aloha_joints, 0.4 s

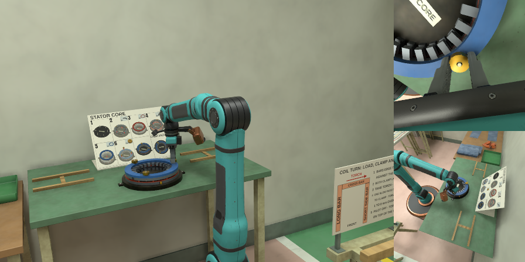R joints 8 -9 112 0 77 117, 558 -66 77, 0 0 -100, 82 -57 0, 27. Base. Camera -961 764 641, 82 -52 -24, -55 -84 -5
[0.133, -0.152, 1.955, 0.001, 1.336, 2.042, 0.25, 0.000, 0.000, 0.000]

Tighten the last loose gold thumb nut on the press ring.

[0.134, -0.151, 1.954, 0.000, 1.336, 2.933, 0.00, 0.000, 0.000, 0.000]
